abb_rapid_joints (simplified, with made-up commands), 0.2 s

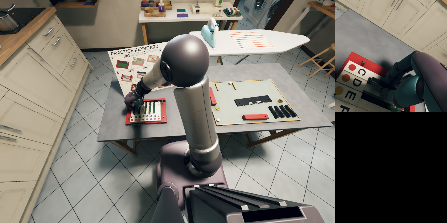R joints -33 31 -3 107 64 39 -102, 402 336 56, -7 4 -100, 11 99 3, 7, tips 15 33 125, 23 54 125, 7 56 125, -10 43 56, -22 41 51. Torso joints 578. Base. Head -4 60. Camera 8 150 667, 50 -4 -87, -8 -100 0
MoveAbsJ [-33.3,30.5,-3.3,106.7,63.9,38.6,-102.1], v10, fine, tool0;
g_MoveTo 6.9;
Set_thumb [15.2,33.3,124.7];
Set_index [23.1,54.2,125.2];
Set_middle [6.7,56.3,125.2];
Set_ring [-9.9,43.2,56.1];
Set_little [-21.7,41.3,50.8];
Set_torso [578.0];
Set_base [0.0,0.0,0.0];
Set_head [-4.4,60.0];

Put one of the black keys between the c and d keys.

MoveAbsJ [-32.4,30.7,-3.1,106.4,63.6,40.1,-103.6], v20, fine, tool0;
g_MoveTo 10.5;
Set_thumb [15.4,30.8,124.7];
Set_index [23.2,56.7,125.3];
Set_middle [6.7,58.7,125.2];
Set_ring [-10.1,42.7,55.9];
Set_little [-21.3,41.3,50.7];
